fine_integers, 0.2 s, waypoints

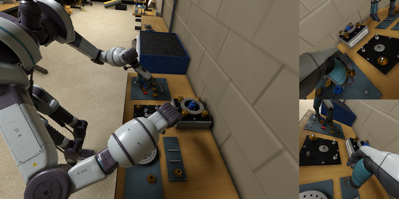R 721 -205 898, -2 1 -100, 55 83 0, 46, tips 21 25 154, 34 91 154, 9 91 154. L 605 165 890, 0 -1 -100, -97 24 0, 16, tips 22 -37 153, 34 -73 154, 9 -75 154. Base. Camera 548 -707 1554, 9 74 -66, 100 -5 8
72136,-20498,89776,-9021,-29909,-1,4612,2129,2450,15357,3387,9058,15449,944,9146,15445,60477,16483,88951,19292,-24744,56,1640,2169,-3708,15296,3427,-7302,15441,853,-7475,15431,0,0,0

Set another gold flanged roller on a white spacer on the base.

74791,-32872,89623,-15141,-27426,33,4592,2120,2434,15341,3370,9075,15448,870,9133,15455,66861,7091,90372,19172,-24886,-11,140,2336,-4858,14999,3307,-6709,15243,829,-6970,15222,50,-56,9
